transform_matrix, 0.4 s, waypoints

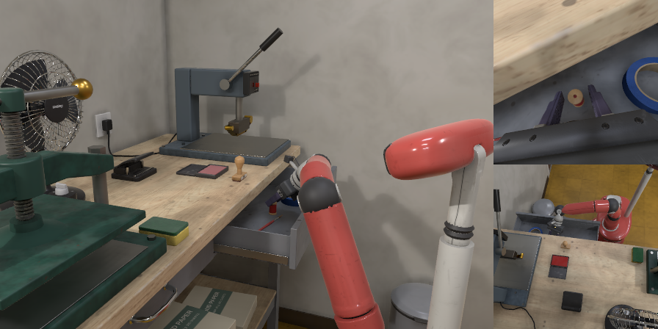R 439 -463 50, 70 -20 -68, -28 -96 0, 46. Camera 40 880 578, 34 -90 -27, -94 -35 1
matrix: 0.655 -0.281 0.701 0.439 -0.196 -0.960 -0.202 -0.463 0.730 -0.005 -0.684 0.050; gripper: 0.046

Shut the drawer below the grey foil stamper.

matrix: 0.654 -0.282 0.702 0.394 -0.195 -0.960 -0.203 -0.459 0.731 -0.004 -0.683 0.120; gripper: 0.006
